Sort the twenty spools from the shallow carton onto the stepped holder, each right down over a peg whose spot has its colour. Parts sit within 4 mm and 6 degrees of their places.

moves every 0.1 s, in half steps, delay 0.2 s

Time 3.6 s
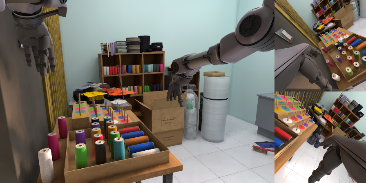C512 R549559463500600500470500595096t515488623i526605624m505606625r484606622l460602603e582487368 L436510379500600500530500405096t515512623i526395624m505394625r484394622l460398603e455480277

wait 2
Lr501511501l500502501
Lr504542494l505524507
Lr505563467l511553495
Lr503549447l512560467
Lr501521458l507537454
Lr500503480l501509467
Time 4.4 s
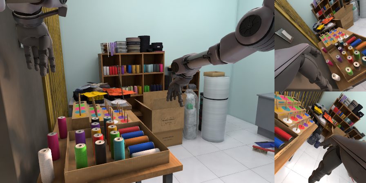C512 R549559463500600500470500595096t515488623i526605624m505606625r484606622l460602603e582487368 L436510379500600500530500405096t515512623i526395624m505394625r489451602l469441605e455480277

Lr500501493l499498485
Lr500500495l500499494
B503498500
B509494500
Ll500500499 B518487500
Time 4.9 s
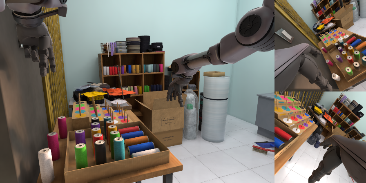C512 R549559463500600500470500595096t515488623i526605624m505606625r484606622l460602603e582487368 L436510380500600500530500405096t515512623i526395624m505394625r489460566l473462560e455480277

B527481500
B535475500
B543470500
B547467500
B550465500
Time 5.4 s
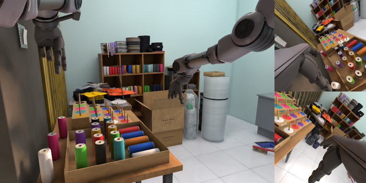C512 R554559479500600500470500595096t515488623i526605624m505606625r484606622l460602603e586487381 L441510395500600500530500405096t515512623i526395624m505394625r489460566l473462559e459480290

B553463500
B554463500
B554463500
B551465500
B547467500
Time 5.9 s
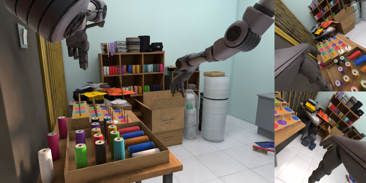C512 R564559513500600500470500595096t515488623i526605624m505606625r484606622l460602603e596487413 L451510429500600500530500405096t515512623i526395624m505394625r489460566l473462559e469480323

B541471500
B534477500
B526482500
B518488500
B509494500
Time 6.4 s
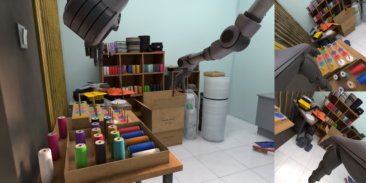C512 R572559540500600500470500595096t515488623i526605624m505606625r484606622l460602603e605487442 L460510456500600500530500405096t515512623i526395624m505394625r489460566l473462559e478480351

hold
hold
hold
hold
hold
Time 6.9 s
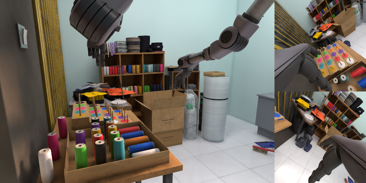C512 R573559543500600500470500595096t515488623i526605624m505606625r484606622l460602603e606487448 L461510459500600500530500405096t515512623i526395624m505394625r489460566l473462559e479480357

L501502498
L504510489t500497501i500503501m500504500
L510522476500496500500t500493501i499507501m500507500
L516542456500490500500t500490501i499510501m500510500
L523558440500482500500t500494500i499510500m500510500
L528566428500474500500t500495500i500503500m500505500
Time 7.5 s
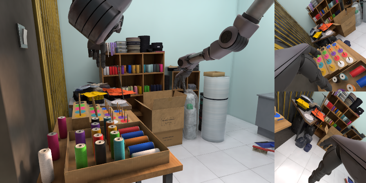C512 R573559543500600500470500595096t515488623i526605624m505606625r484606622l460602603e607487448 L462514456500600500533500405092t515507624i525401626m505399625r489460566l473462559e481480350

L529568427500470500500t500499500i500499500m500501500
L529570427500468500500t500491501i500503500m500504500r500500499l500500499
L529572427500468500500t500498500i500501500m500502500r500499500l500500501
L529572427500468500500t500499500i500499500m500501500r500499500l500500501
L526568427500468500500t500492500i500503500m500504500r500500499l500500499
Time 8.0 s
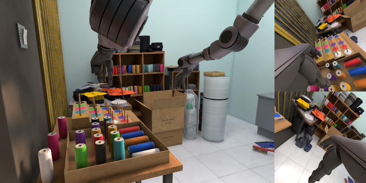C512 R573559543500600500470500595096t515488623i526605624m505606625r484606622l460602603e607487448 L470532436500600500556500417075t515498625i525408626m505408625r489460566l473462559e503484334

L527568426500468500500t500501500i500502500m500499500r500501500l500500499
L529570427500468500500t500502500m500499500
L529570427500468500500r500500501l500500501
L529570427500468500500
L527572430498472499500
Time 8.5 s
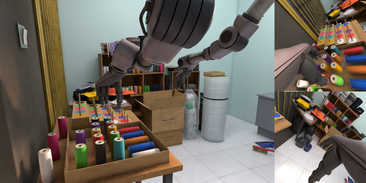C512 R573559543500600500470500595096t515488623i526605624m505606625r484606622l460602603e607487448 L477549418500600501577500436073t515497625i525409626m505408625r489460566l473462559e522485326

L523568440498478499500
L514554460500486500500
L508540479
L501520494
L500506500
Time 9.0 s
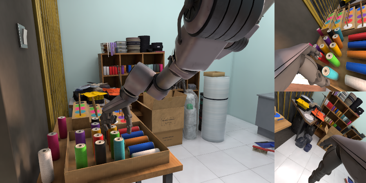C512 R573559543500600500470500595096t515488623i526605624m505606625r484606622l460602603e607487448 L484569401500600500589500455075t515498625i525409626m505408625r489460566l473462560e535484323

hold
hold
L500520500m500502500
L502538501t500496500i500503500m500505500
L502542501t500493500i499507500m500508500
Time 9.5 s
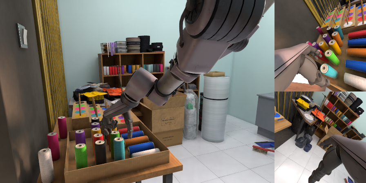C512 R573559543500600500470500595096t515488623i526605624m505606625r484606622l460602603e607487448 L484571400500600500589500455075t515498625i525409626m505408625r489460566l473462560e536484323

L502534501t500490500i499510500m500510500
L500520500t500490500i499510500m500511500
Lt500490500i499510500m500511500
Lt500490500i499510500m500511500
L501496498t500491500i499511500m500510500
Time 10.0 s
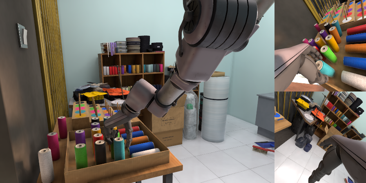C512 R573559543500600500470500595096t515488623i526605624m505606625r484606622l460602603e607487448 L484579401500600500589500455051t515487625i523420626m505422625r489460566l473462560e536487328

L501482498t500490500i499506500m500505500
L500462500t500501500m500501500
L497432501t500495498i500504498m500504498r500500499l500500499
L500406500t501488497i499507498m500507497r500500497l500500497
L499394502t501482496i499508498m500509497
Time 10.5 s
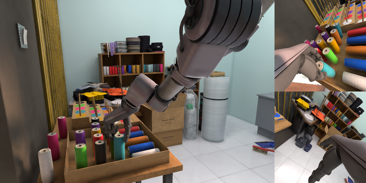C512 R573559543500600500470500595096t515488623i526605624m505606625r484606622l460602603e607487448 L484573401500600500589500455035t515480625i522431626m505430626r489460566l473462560e536486326

L496396507r500500497l500500497
L489406526t501482496i499508498m500509497r500500497l500500498
L478420550r500500497l500500498
L469440574r500500497l500500498
L461460591
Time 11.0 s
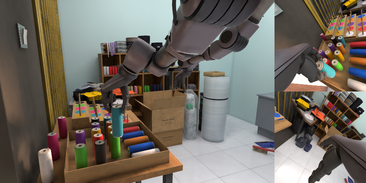C512 R573559543500600500470500595096t515488623i526605624m505606625r484606622l460602603e607487448 L483546404501600500589500455032t515478624i522432625m505431625r489460561l473462556e532478317

L457474598t502483496r500499497l500499498
L455484601499500502500
L455492601
L456496604r500499499l500499498
L456498604
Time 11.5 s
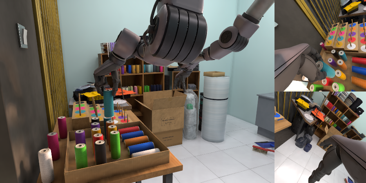C512 R573559543500600500470500595096t515488623i526605624m505606625r484606622l460602603e607487448 L470538432500600500589500455031t515478624i522432625m505431625r488459557l473461553e520495344

L456498604
L457498602r500499499l500499499
L457498602
L455498601
L454500603
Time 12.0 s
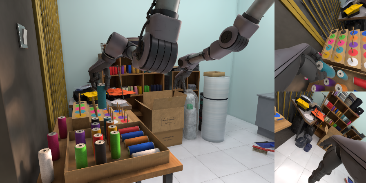C512 R573559543500600500470500595096t515488623i526605624m505606625r484606622l460602603e607487448 L459537458500600500589499455031t515478624i522432625m505431625r488458556l472460551e515501370

L456498604
L457498602
L457502598
L461508586
L474518561
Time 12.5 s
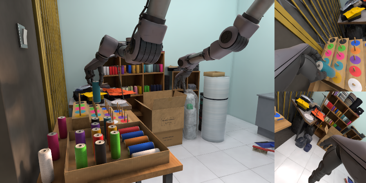C512 R573559543500600500470500595096t515488623i526605624m505606625r484606622l460602603e607487448 L445537488501600499589499455031t515478624i522432625m505431625r488457556l472460550e508494406

L487522530
L496518507
hold
hold
hold
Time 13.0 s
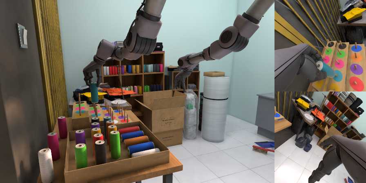C512 R573559543500600500470500595096t515488623i526605624m505606625r484606622l460602603e606487448 L441541497500600500589500455031t515478624i522432625m505431625r488457556l472460550e506489416

hold
hold
L500518500501500498500
L499538502503500499500
L499552502
L502558501
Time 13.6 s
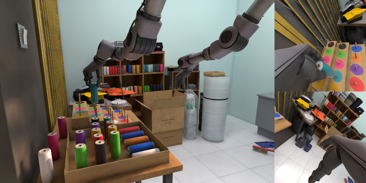C512 R573559543500600500470500595096t515488623i526605624m505606625r484606622l460602603e607487448 L441543497500600500589500455031t515478624i522432625m505431625r488457556l472460550e506489416

L503558499
L500550500
L500538500
L500524500
L500512500
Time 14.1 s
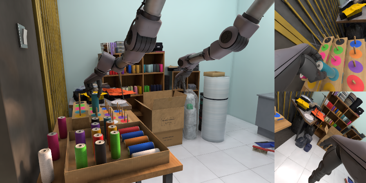C512 R573559543500600500470500595096t515488623i526605624m505606625r484606622l460602603e607487448 L441558497500600501589500455031t515478624i522432625m505431625r488457556l472460550e507487420

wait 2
L501502498t502487498i500506499m500508498
Lt501496499i500502499m500503499
L501500498t500501500i500499500m500499500
L501498498
L500486500i500499500m500499500
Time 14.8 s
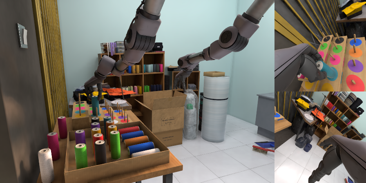C512 R573559543500600500470500595096t515488623i526605624m505606625r484606622l460602603e607487448 L441560497500600501589500455033t515479624i522432625m505431625r488457556l472460550e507486421

L498470499t500501500i500499500m500499500
L501452491t500503500i500497500m500497500
L504442477t500507500i501492500m500493500r500501503l500501503
L512454451498498499500t500509500i501489500m500490500r500502506l501502505
L517470427498496499500t500510500i501488500m500489500r500503507l501503506
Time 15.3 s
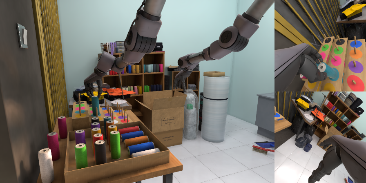C512 R573559543500600500470500595096t515488623i526605624m505606625r484606622l460602603e607487448 L442552496500600501589501455039t515482624i523429625m505427625r488457556l472460551e507490415

L521492408t500510500i501489500m500489500r500501506l500501505
L522508402498496499500t500510500i501489500m500489500r500500504l500500504
L523520400498494499500t500506500m500493500
L522526402
L522528402500496500500r500500501
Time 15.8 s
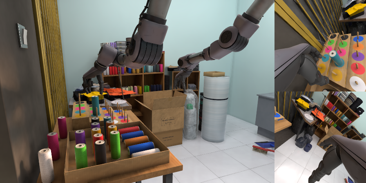C512 R573559543500600500470500595096t515488623i526605624m505606625r484606622l460602603e607487448 L447548474500600501591500458072t515497624i524410625m505410626r489460565l473462559e510499388

L522528402500494500500
L523528405
L524528403498496499500
L522528402498494499500
L522530402
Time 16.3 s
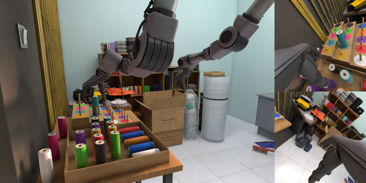C512 R573559543500600500470500595096t515488623i526605624m505606625r484606622l460602603e607487448 L453555449500600501592501462075t515498624i525408625m505408625r489460566l473462559e513500366

L524528403500496500500
L524528403500496500500
L521532408500496500500
L518534420
L513534445
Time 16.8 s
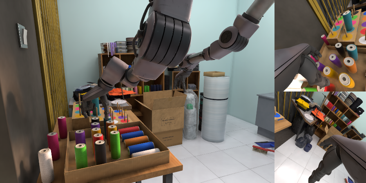C512 R573559543500600500470500595096t515488623i526605624m505606625r484606622l460602603e607487448 L460562422500600500594500466075t515498624i525408625m505408625r489460566l473462559e516493341

L507530472
L502518492
L499506497
hold
hold
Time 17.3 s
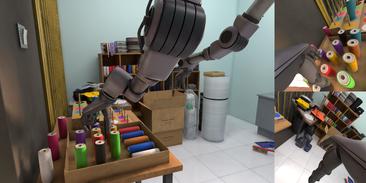C512 R573559543500600500470500595096t515488623i526605624m505606625r484606622l460602603e607487448 L463570410500600500594500467075t515498624i525408625m505408625r489460566l473462559e519489333

L502520501t500498500i500502500m500502500
L502538501t500495500i499506500m500505500
L503540502t500492500i499509500m500508500
L502534501500498500500t500490500i499510500m500510500
L500520500t500489500i499510500m500511500
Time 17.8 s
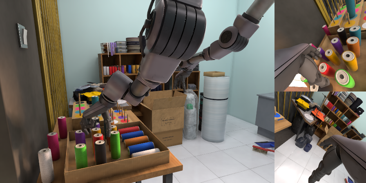C512 R573559543500600500470500595096t515488623i526605624m505606625r484606622l460602603e607487448 L463574410500600500594500467071t515496624i524411625m505411625r489460566l473462559e520491335

L500508500t500489500i499510500m500511500
Lt500490500i499511500m500511500
L500496500t500490500i499507500m500506500
L500482500t500492500i500505500m500506500
L500462500t500499499i500501499m500502499
